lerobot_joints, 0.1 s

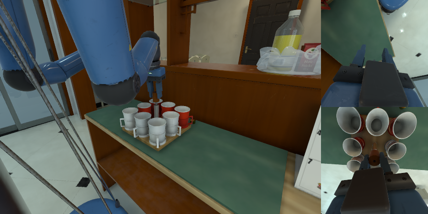R joints -32 9 104 -3 -106 16, 447 2 192, 13 2 -99, 26 -96 1, 31. L joints 18 -11 120 0 -109 -144, 345 302 157, 1 0 -100, -81 58 -1, 50. Torso joints 711. Base. Camera -3 -444 393, 68 63 -38, 67 -74 -2
{"right_j1.pos": -32.1, "right_j2.pos": 8.9, "right_j3.pos": 104.4, "right_j4.pos": -2.9, "right_j5.pos": -106.2, "right_j6.pos": 15.7, "right_grip.pos": 33, "left_j1.pos": 18.2, "left_j2.pos": -11.4, "left_j3.pos": 120.3, "left_j4.pos": 0.2, "left_j5.pos": -108.5, "left_j6.pos": -143.5, "left_grip.pos": 53, "t1.pos": 711.2, "forward.pos": 0.0, "left.pos": 0.0, "turn_left.pos": 0.0}

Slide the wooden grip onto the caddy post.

{"right_j1.pos": -32.1, "right_j2.pos": 8.8, "right_j3.pos": 103.9, "right_j4.pos": -2.8, "right_j5.pos": -105.6, "right_j6.pos": 15.8, "right_grip.pos": 24, "left_j1.pos": 18.2, "left_j2.pos": -11.3, "left_j3.pos": 120.3, "left_j4.pos": 0.3, "left_j5.pos": -108.5, "left_j6.pos": -143.6, "left_grip.pos": 53, "t1.pos": 711.2, "forward.pos": -0.1, "left.pos": 0.1, "turn_left.pos": 0.0}
